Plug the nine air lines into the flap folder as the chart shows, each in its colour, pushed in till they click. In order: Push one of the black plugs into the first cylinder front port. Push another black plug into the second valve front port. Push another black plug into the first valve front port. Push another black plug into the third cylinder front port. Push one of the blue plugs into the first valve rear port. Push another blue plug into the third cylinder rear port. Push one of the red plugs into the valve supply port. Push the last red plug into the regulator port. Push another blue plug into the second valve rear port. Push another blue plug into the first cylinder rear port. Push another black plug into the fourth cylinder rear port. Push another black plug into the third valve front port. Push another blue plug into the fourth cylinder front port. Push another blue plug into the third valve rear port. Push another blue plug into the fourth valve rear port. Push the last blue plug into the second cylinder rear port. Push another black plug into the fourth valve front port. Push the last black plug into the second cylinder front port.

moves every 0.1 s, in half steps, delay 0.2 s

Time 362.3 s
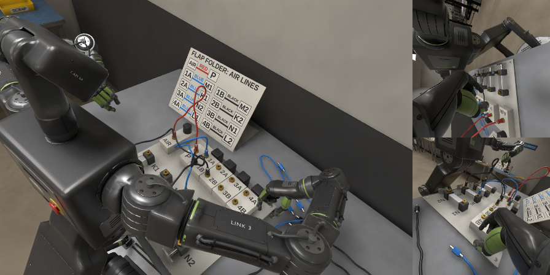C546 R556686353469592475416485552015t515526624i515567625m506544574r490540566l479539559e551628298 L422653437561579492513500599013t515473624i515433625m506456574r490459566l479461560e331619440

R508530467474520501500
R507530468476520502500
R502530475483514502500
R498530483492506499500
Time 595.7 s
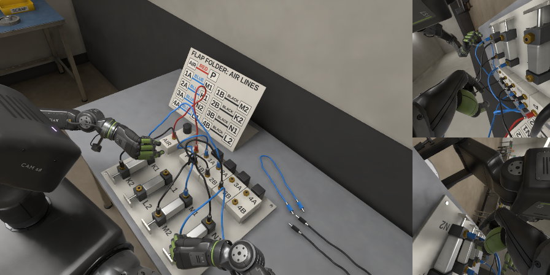C546 R492682324472565571408503461014t515527624i515567625m507543575r490540566l479539560e547630234 L468659392587534536462499593011t515472624i515434625m506457574r490460566l479461560e344641399

R510492475
hold
hold
hold
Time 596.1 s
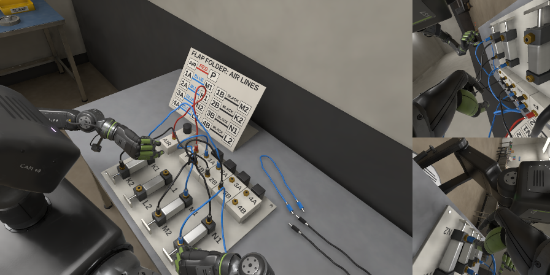C546 R496680316472565571408503461014t515527624i515567625m507543575r490540566l479539560e543620227 L468659392587534536462499593011t515472624i515434625m506457574r490460566l479461560e344641399

hold
R517496486491500502500
R533492474483500504500
R539490477474498504500
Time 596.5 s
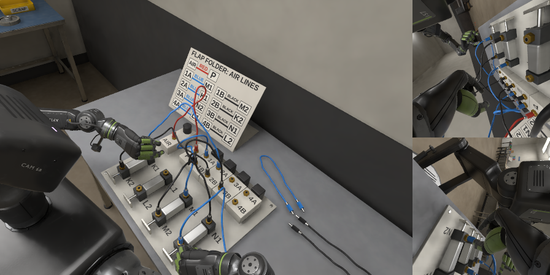C546 R496681316471565570408502460014t515527624i515567625m507543575r490540566l479539560e543620227 L468659392587534536462499593011t515472624i515434625m506457574r490460566l479461560e344641399

R537490484469498503500
R536494490467500502500
R538496492467500502500
R536498493466500500500
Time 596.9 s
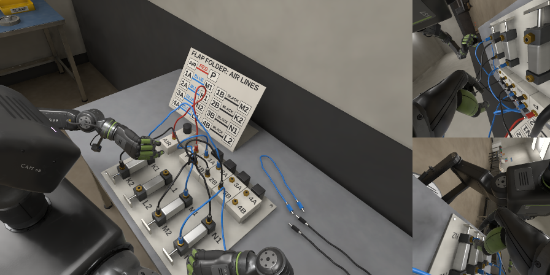C546 R504679311469577555409491461014t515527624i515567625m507543575r490540566l479539560e543619227 L468659392587534536462499593011t515472624i515434625m506457574r490460566l479461560e344641399

R534500494466500497500
R533502493466500495500
R532504494466500495500
R530506495468500493500
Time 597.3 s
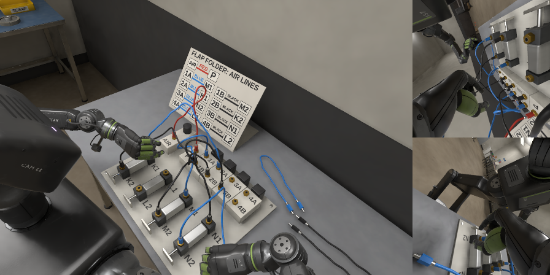C546 R513680309469589534408482464014t515527624i515567625m507543575r490540566l479539560e546626232 L468659392587534536462499593011t515472624i515434625m506457574r490460566l479461560e344641399

R530508495468502490500
R529512497468502490500
R527514498470502489500e513520539
R523516499468502488500
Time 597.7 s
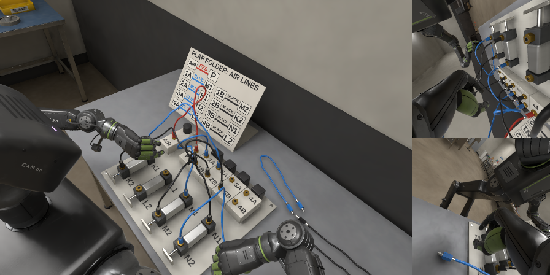C546 R520682307474596512407479470014t515527624i515567625m507543575r490540566l479539560e549632239 L468659392587534536462499592011t515472624i515434625m506457574r490460566l479461560e344641399

R521516500470502486500
R518518503471502485500
R517520504470502484500
R514522504470502484500
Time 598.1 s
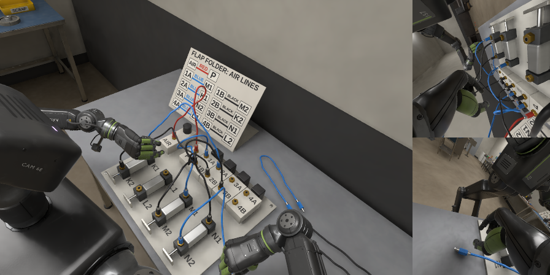C546 R526686306484598487405482477014t515527624i515567625m507543575r490540566l479539560e552638249 L468659392587534536462499592011t515472624i515434625m506457574r490460566l479461560e344641399

R510524505472502482500
R508524506473504481500
R507524508475504480500e504508541
R505526509475504480500e507498544
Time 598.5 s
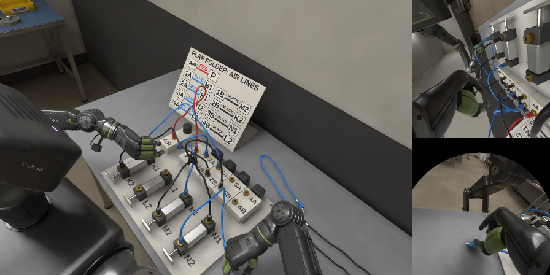C546 R529691306495594468402488481014t515527624i515567625m507543575r490540566l479539560e553642256 L468659392587534536462499592011t515472624i515434625m506457574r490460566l479461560e344641399

R504526507477504480500
R501516504487502488500e504500526
R500502500496500495500
hold
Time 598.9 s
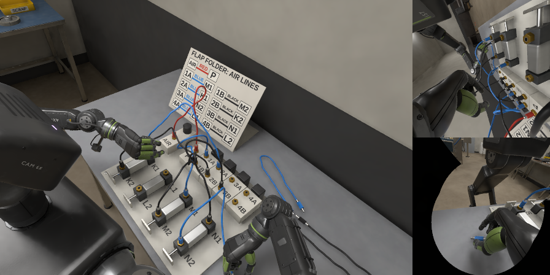C546 R531697308507587451401499486014t515527624i515567625m507543575r490540566l479539560e553643265 L468659392587535536462499592011t515472624i515434625m506457574r490460566l479461560e343641399

hold
hold
hold
R494512502500488500500e500500516
R490526503500478500500e501500528
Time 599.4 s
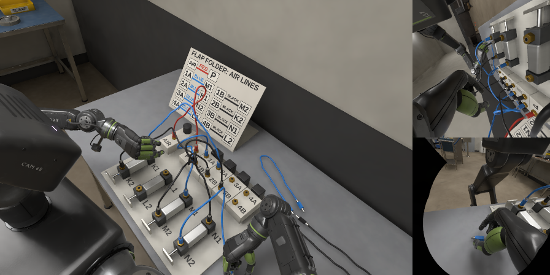C546 R531697308507587451401500485014t515527624i515567625m507543575r490540566l479539560e554642266 L468659392587534536462499593011t515472624i515434625m506457574r490460566l479461560e343641399

R493526504500480500500
R494520502500484500500e501500520
R494514500
R499508498e502494506
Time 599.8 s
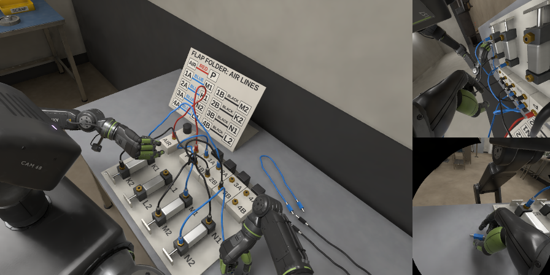C546 R530701309513587452403500474014t515527624i515567625m507543575r490540566l479539560e554643271 L468659392587534536462499593011t515472624i515434625m506457574r490460566l479461560e344641399

R500506497
R499506498
hold
hold
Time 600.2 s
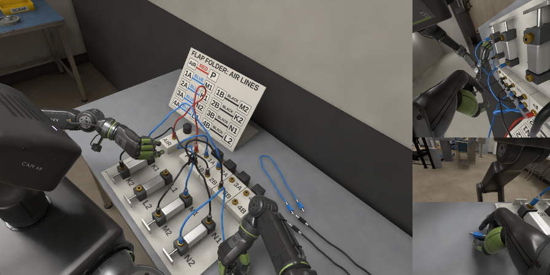C546 R530704309515587452404500470014t515527624i515567625m507543575r490540566l479539560e554642273 L468659392587534536462499593011t515472624i515434625m506457574r490460566l479461560e343641399

Rt500505500i500496500
hold
Ri500496500
Rt500504500i500496500
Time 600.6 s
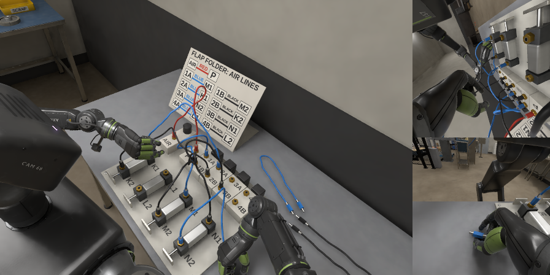C546 R530704309515587452404500471013t515527624i515566625m507543575r490540566l479539560e554642273 L468659392587534536462499593011t515472624i515434625m506457574r490460566l479461560e343641399

Rt499504500i500496500
Ri500495500
Rt500504500i501495500
Rt501505498i501494498m500500499
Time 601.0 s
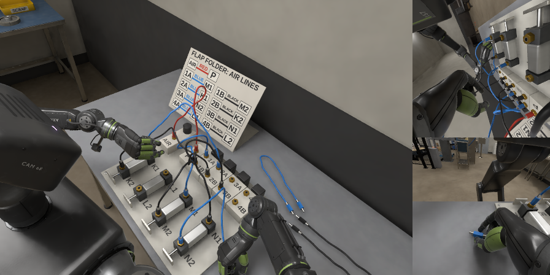C546 R530704309515587452404500471004t515533624i516561625m507543575r490540566l479539560e554642273 L468659392587534536462499593011t515472624i515434625m506457574r490460566l479461560e343641399

Rt502517494i503483493m500500497r500501498l500500498
Rt503528487i505473486r500500497
Rt504533485i506469484m500500497l501500497
Ri506470485m500500497r500500497
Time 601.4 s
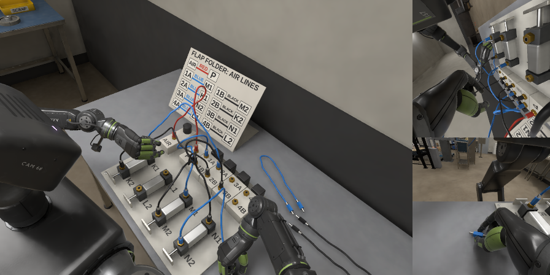C546 R530704309515587452404500471002t515534624i516558625m507543574r490540566l479539559e554642273 L468659392587534536462499593011t515472624i515434625m506457574r490460566l479461560e343641399

Rt504531486m500500497r500500497l501500497
Rm500500497
Rt504531485m500500497r500500497l500500498
Rt504532485m500500497l500500498
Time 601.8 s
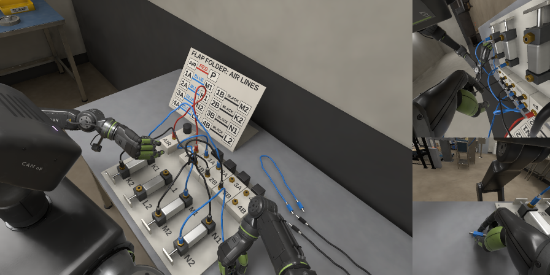C546 R530704309515587452404500471000t515536624i516558625m507544570r490540562l480539556e554642273 L468659392587534536462499593011t515472624i515434625m506457574r490460566l479461560e343641399

hold
Rm500500497r500501497l500501498
R499494498
R499484498
R500466497i506469484m500501498r500501499l500501499
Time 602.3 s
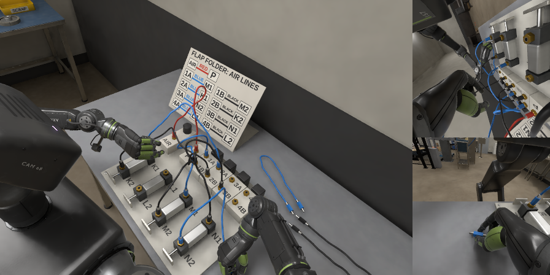C546 R530704309515587452404500471000t515536624i516558625m507544565r490540558l479540553e554642273 L468659392587534536462499593011t515472624i515434625m506457574r490460566l479461560e343641399

R500444497e509466495
R499446498
R499472498r499501499l500501499e504478502
Le500506497
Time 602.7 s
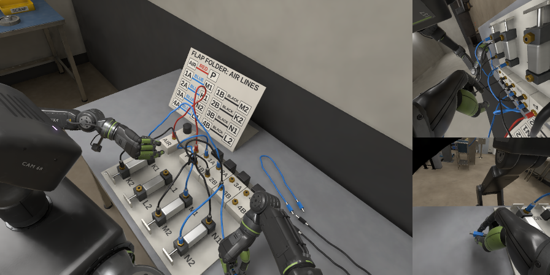C546 R530696308515587452404500470000t515536624i516558625m507545563r490541557l478541551e555639272 L468659392587534536462499593011t515472624i515434625m506457574r490460566l479461560e343641399

hold
hold
hold
R524474519512498508500
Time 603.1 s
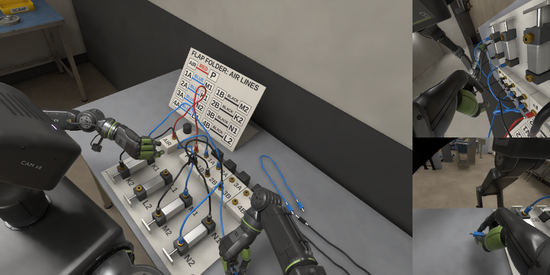C546 R530694308515587452404500471000t515536624i516558625m507545563r490542556l478542551e556636272 L468659392587534536462499593011t515472624i515434625m506457574r490460566l479461560e344642399

R548450541524496519500e506472500
R554444548530496522500e507462508
R551448551530496519500
R550450555528496518500e504474523
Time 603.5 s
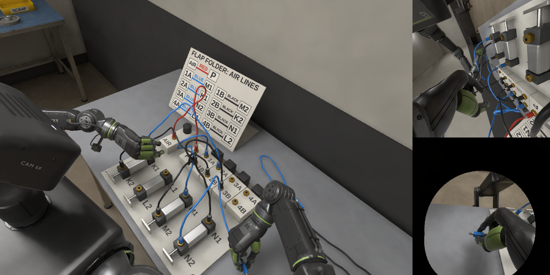C546 R536688315507593463405495469000t514536624i516558625m507545563r490542556l478542551e556633272 L468659392587534536462499593011t515472624i515434625m506457574r490460566l479461560e343641399

R548454559530496519500e503472531
R543460566531496518500
R538466572531496515500
R531474576532498512500
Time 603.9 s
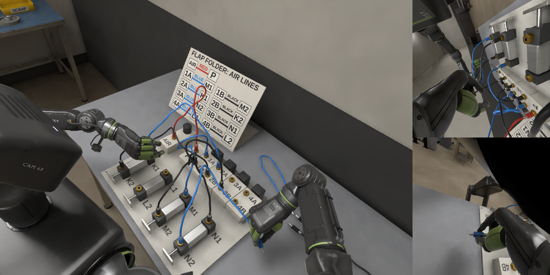C546 R547678328494599485407488464000t513536624i517558625m507545563r490542556l478542551e557627276 L468659392587534536462499593011t515472624i515434625m506457574r490460566l479461560e344642399

R524478580532498512500
R515484582533496514500
R508490583534496513500e487500561
R499496582533498511500
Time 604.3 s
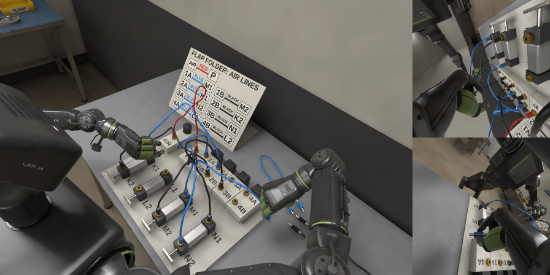C546 R553672347482598508410487459000t512536624i517558625m507545563r490542556l478542551e556626287 L468659392587534536462499592011t515472624i515434625m506457574r490460566l479461560e343642399

R490500577535498510500
R475508572535498510500t509531485r500501500
R462514567535500510500
R450518561536500508500
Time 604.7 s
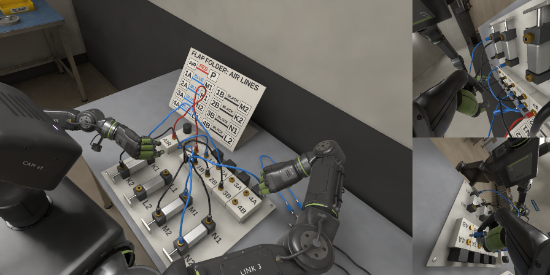C546 R552672366473591532412490454000t511536624i517557625m507545563r490542556l478542551e552628299 L468659392587534536462499592011t515472624i515434625m506457574r490460566l479461560e343642399

R443522554535500507500
R440524546532502507500t510531486
R443524541529502506500t508531486
R461518528518500503500
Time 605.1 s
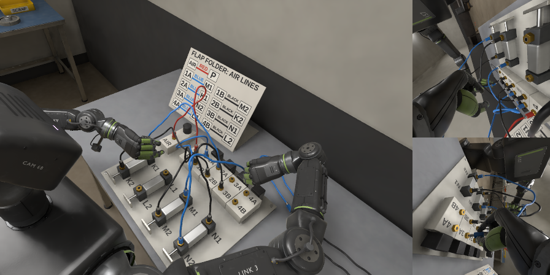C546 R541676380468578554412496452000t511537623i517558625m507545563r490543556l478542551e551634300 L468659392587534536462499593011t515472624i515434625m506457574r490460566l479461560e343642399

R479514515
R488510510
R491512508501500502500
R493506504
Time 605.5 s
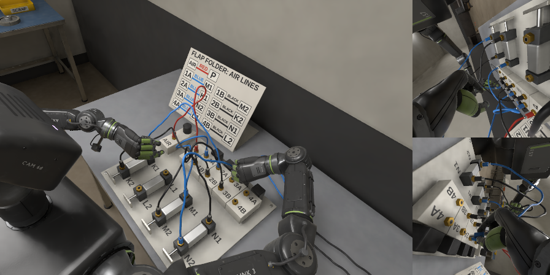C546 R534680386466571562412500452000t509537623i517557625m507545563r490543556l478542551e549640300 L468659392587534536462499593011t515472624i515434625m506457574r490460566l479461560e343642399

hold
hold
R500498497
hold
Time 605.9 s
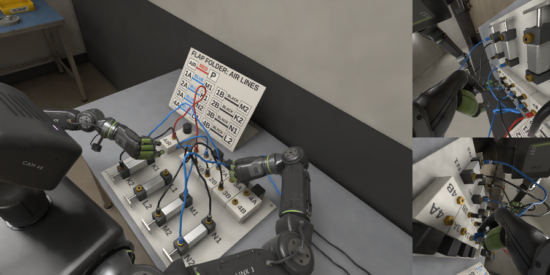C546 R532681387466571562412500452000t508537623i517557625m507545563r490543556l478542551e549641301 L468659392587534536462499593011t515472624i515434625m506457574r490460566l479461560e343642399

hold
hold
hold
R500498497
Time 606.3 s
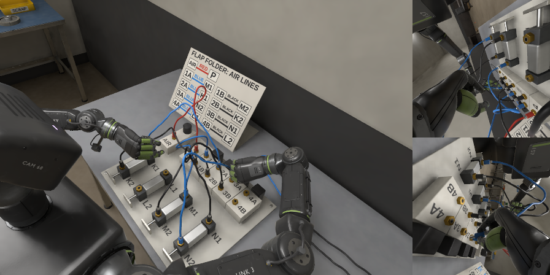C546 R533681387466571562412500452000t507537623i517557625m507545563r490543556l478542551e549641301 L468659392587534536462499593011t515472624i515434625m506457574r490460566l479461560e343642399

hold
hold
hold
hold
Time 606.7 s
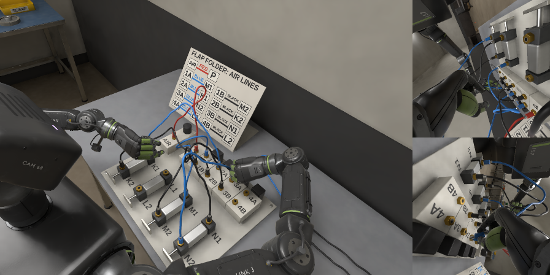C546 R533681387466571562412500452000t507538623i517557625m507545563r490543556l478542551e549642301 L468659392587534536462499593011t515472624i515434625m506457574r490460566l479461560e343642399

hold
hold
hold
hold
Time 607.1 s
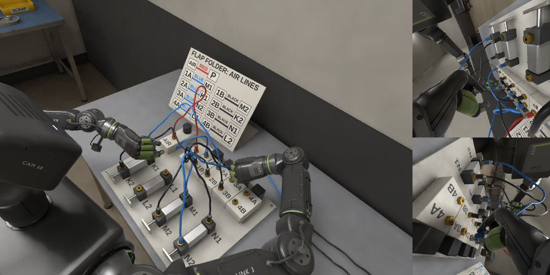C546 R533681387466571562412500452000t506538623i517556625m507545563r490543556l478542551e549642301 L468659392587534536462499593011t515472624i515434625m506457574r490460566l479461560e343642399

hold
hold
hold
Rt515530486
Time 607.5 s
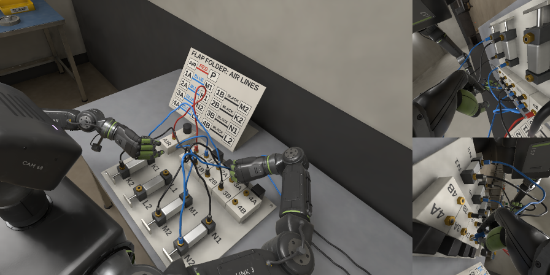C546 R533681387466571562412500452000t505538622i517556625m507545563r490543556l478542551e549642301 L468659392587534536462499593011t515472624i515434625m506457574r490460566l479461560e343642399

hold
hold
hold
R500498497492508509500
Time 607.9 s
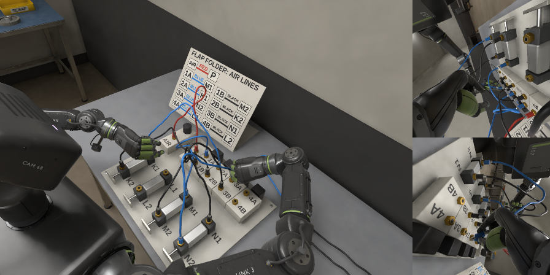C546 R533681387466571562412500452000t505538622i517556625m507545563r490543556l478542551e549642301 L468659392587534536462499593011t515472624i515434625m506457574r490460566l479461560e343642399

R500500497486514520500e497502508
R500502497482516526500t517530487
R500502497484516527500
R500504497484516527500
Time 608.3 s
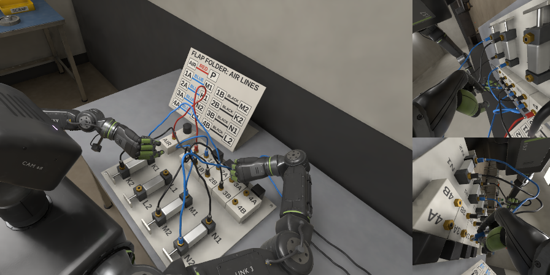C546 R533682387463571560410488459000t505538622i517556625m507545563r490543556l478542551e548642302 L468659392587534536462499593011t515472624i515434625m506457574r490460566l479461560e343642399

R500504500484516524500
R499504498484516524500
R499502498484516524500
R500504497482516526500
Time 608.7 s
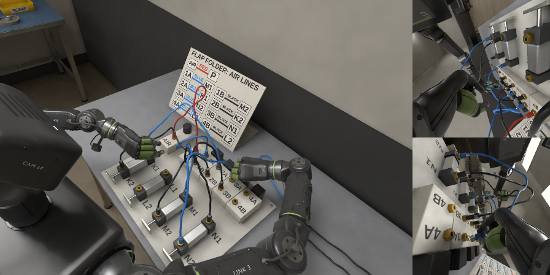C546 R533683387456571555410466473000t505538623i517556625m507545563r490543556l478542551e546645304 L468659392587534536462499593011t515472624i515434625m506457574r490460566l479461560e343642399

R500502497484514524500t517531486
R500502497492510515500
hold
hold
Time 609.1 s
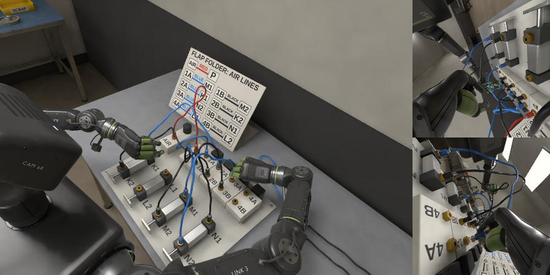C546 R532684387449569552416447488000t505538623i517556625m507545563r490543556l478542551e545648304 L468659392587534536462499593011t515472624i515434625m506457574r490460566l479461560e343642399

R499496498
hold
Rt518531486i505472485
hold
hold
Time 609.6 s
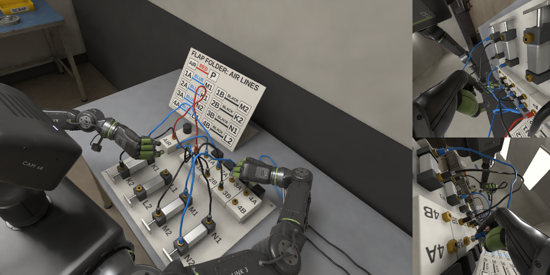C546 R532684387450569553416447489000t505538623i517556625m507545563r490543556l478542551e545649304 L468659392587534536462499593011t515472624i515434625m506457574r490460566l479461560e343642399

hold
hold
hold
hold
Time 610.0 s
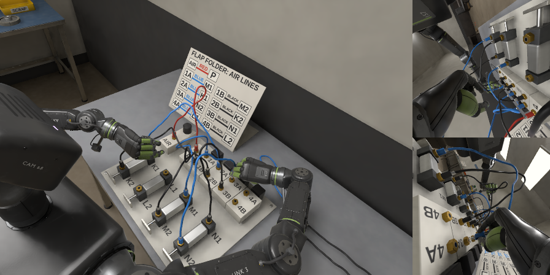C546 R532684387450569553416447489000t506537623i516556625m507545563r490543556l478542551e545649304 L468659392587534536462499593011t515472624i515434625m506457574r490460566l479461560e343642399

Rt512531486i506470484
hold
hold
hold
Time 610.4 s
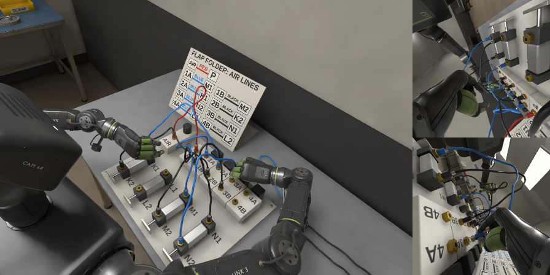C546 R532684387450569553416447489000t505537623i517556625m507545563r490543556l478542551e545649304 L468659392587534536462499593011t515472624i515434625m506457574r490460566l479461560e343642399

hold
hold
Rt521528489i503482489
Rt516516494i501496499
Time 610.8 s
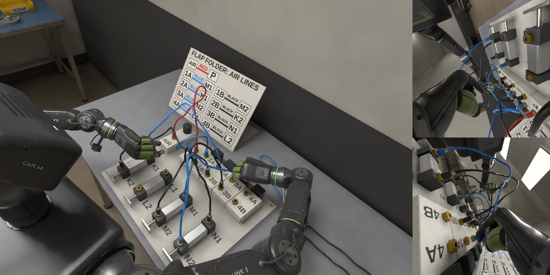C546 R532684387450569553416447489000t496544619i519541619m507545563r490543556l478542551e545649304 L468659392587534536462499593011t515472624i515434625m506457574r490460566l479461560e343642399

Rt509510496i500500501
Rt506484509i495522512m499498509r500498507l501498507
Ri496519511m499497512r500497510l501497509
Rt505486507
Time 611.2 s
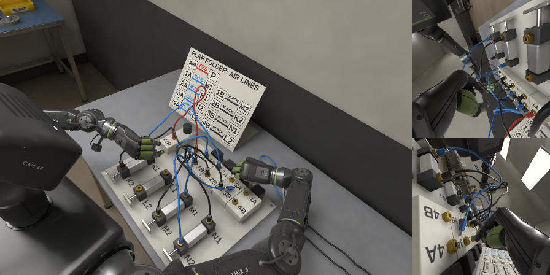C546 R532684387450569553416447489000t510557616i521532615m507546563r490543556l478542551e545649304 L468659392587534536462499593011t515472624i515434625m506457574r490460566l479461560e343642399

Rt506492504i498511505m500500505
Rt507504499i500498499m500500499r500501499l500500499
Rt507493504i498511504m500500499r500500499l500500499
Rt510524488i504481488m500500497r500500497l500500498
R500500497m500500497r500500497l501500497
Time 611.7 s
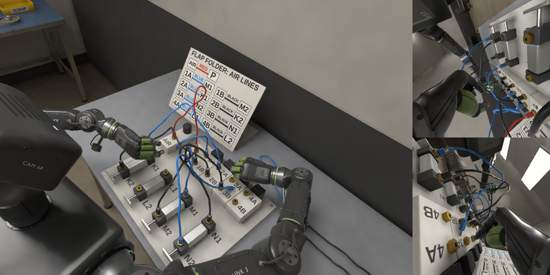C546 R532684387450569553416447489000t508551621i519539621m506544573r490540565l479539559e545649304 L468659392587534536462499593011t515472624i515434625m506457574r490460566l479461560e343642399

R502502499
R502504499t506490504i497515506m500500497r500501498l500501498
Rt507489505m500499499r500500501l500501501
R500502497m500498501r500500503l500500502
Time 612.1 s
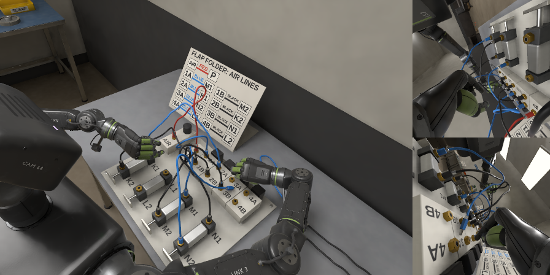C546 R533685387449569552416447489000t508554620i520535619m506545572r490540562l479539556e545649304 L468659392587534536462499593011t515472624i515434625m506457574r490460566l479461560e343642399

R499504496t510524488i504480488m500499499r500501500l500500501
R497504497m500500497r500500497l500500498
R499504498t507492503i498511504r500500497
R500506497r500500499l500500499
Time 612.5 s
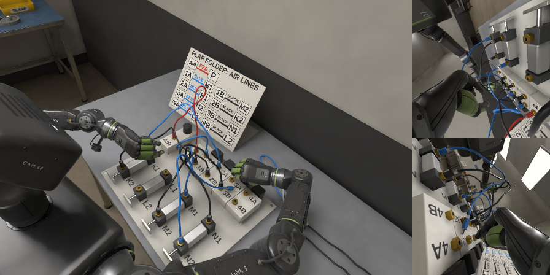C546 R533686387449569552416447488000t508552620i519538620m506544571r490541563l479540557e544650304 L468659392587534536462499593011t515472624i515434625m506457574r490460566l479461560e343642399

R500506497t507491504m500498501r500500502l500500502
R499504498t510524488i504481488m500499501l500500501
Rm501500497r500501498l500501498
Rm501500497r500500497l501501498
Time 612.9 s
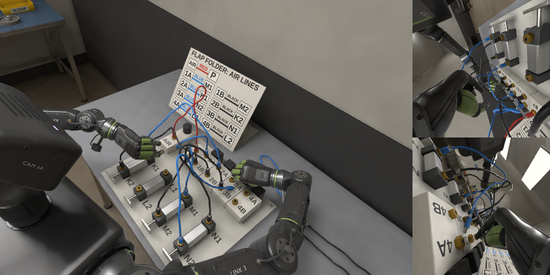C546 R533687387450568553416447489000t508550621i519540621m506544570r490541562l478540556e544650305 L468659392587534536462499593011t515472624i515434625m506457574r490460566l479461560e343642399

Rt506490504i497515506m500500497r500500497l501501498
Rm500498500r500500501l500499501
Rm500498502r500500504l500499503
R500492497t510521489i503484490m500500502r500500502l500500502
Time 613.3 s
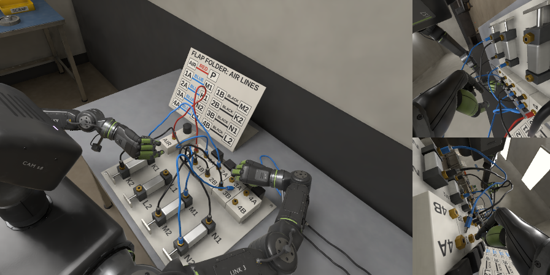C546 R533688387450569553416447489000t508551621i519539621m506545568r490541559l479541554e543650305 L468659392587534536462499593011t515472624i515434625m506457574r490460566l479461560e343642399

R503478495t509509496i501496497m500500502r500500502l500500502
R507466489t507488503i498516504m500500502r500500502l500499502
R513456481t504479505i496522506m500500503l500499503
R517452477t505479504i497522506r500500502
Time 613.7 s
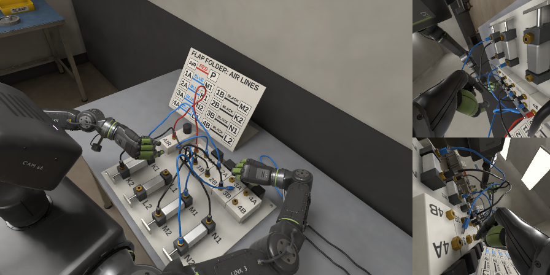C546 R533685387450569552416447489000t509552620i519537619m506544570r490541562l478540557e544650305 L468659392587534536462499593011t515472624i515434625m506457574r490460566l479461560e343642399

R519450476t504478505i496525507m500499503r500500502
R514458480t506486503i497518504m500499502
R505478488t503495501r500499501
L499498498
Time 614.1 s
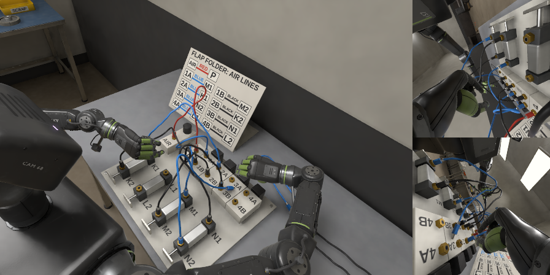C546 R537675382450569553416447489006t513531624i516560625m506544573r490541565l478539559e548647299 L468659392587534536462499593011t515472624i515434625m506457574r490460566l479461560e343642399

hold
hold
hold
L499498498 B500499501
L497498500 B500498502
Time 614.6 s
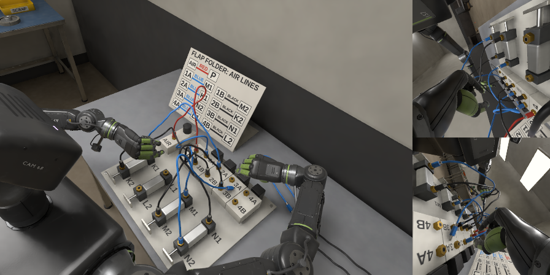C546 R537674381450569553416447489011t515528625i515565625m506544574r490540566l478539559e549646298 L468659392587534536462499593011t515472624i515434625m506457574r490460566l479461560e343642399

L497498500 B501496503
L497498500500502500500 B501495504
L498498501 B501494505
L496498501500502500500 B501493506
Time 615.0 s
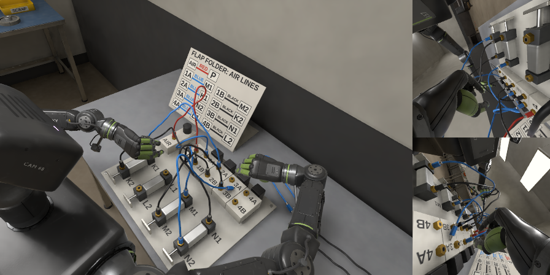C546 R538674382449569552416447488011t515528625i515565625m506544574r490540566l478539559e549646298 L468659392587534536462499592011t515472624i515434625m506457574r490460566l479461560e343641398

L493498504500504500500 B501491508
L493498504 B501490509
L494498502500504500500 B502489509
L493498503500504500500 B502489510
